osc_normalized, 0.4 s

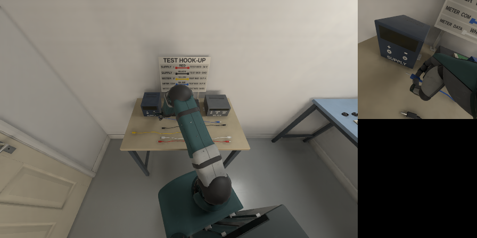R 702 67 59, 12 36 -93, 91 -42 -5, 0, tips 18 35 106, 18 56 109, 6 44 65. Base. Head -20 50. Camera 13 147 840, 61 -22 -76, -34 -94 0

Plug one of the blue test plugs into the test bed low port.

[-0.141, -0.395, 0.218, 0.278, 0.181, -0.559, 1.00, 0.000, 0.000, 0.000, 0.000, 0.000, 0.000, 0.000, 0.006, -0.009, 0.000, 0.000, 0.000, 0.000, 0.000]
